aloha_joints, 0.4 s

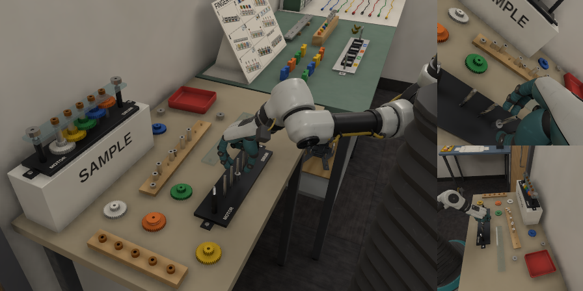R joints -10 7 109 -20 -73 49, 367 -336 54, 0 -1 -100, 72 -70 1, 32, tips 15 23 124, 24 70 125, 6 70 125, -10 40 66, -21 39 60. Torso joints 441. Base. Camera 605 302 608, -23 -77 -59, -96 28 0
[-0.182, 0.129, 1.903, -0.356, -1.274, 0.852, 0.33, 0.015, 0.023, 0.124, 0.024, 0.070, 0.125, 0.006, 0.070, 0.125, -0.010, 0.040, 0.066, -0.021, 0.039, 0.060, 0.441, 0.000, 0.000, 0.000]

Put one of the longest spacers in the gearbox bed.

[-0.179, 0.134, 1.949, -0.347, -1.321, 0.836, 0.33, 0.015, 0.023, 0.124, 0.023, 0.070, 0.125, 0.006, 0.071, 0.125, -0.010, 0.040, 0.065, -0.021, 0.039, 0.060, 0.441, 0.000, 0.000, 0.000]
